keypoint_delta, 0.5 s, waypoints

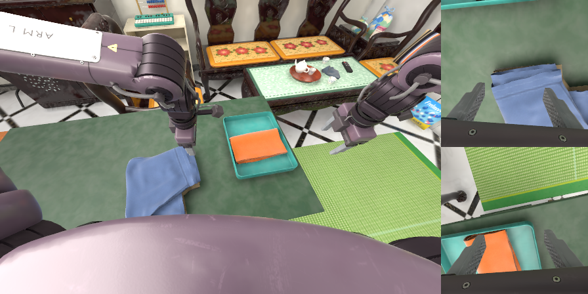R 371 407 288, 3 99 14, 3 14 -99, 80. L -94 408 284, -1 99 14, 3 14 -99, 80. Base. Head 2 58. Camera 1376, 0 85 53, 100 0 0

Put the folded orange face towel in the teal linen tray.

R504496499502500500501500500 L490497501497499500499499500 B500500500 E500500
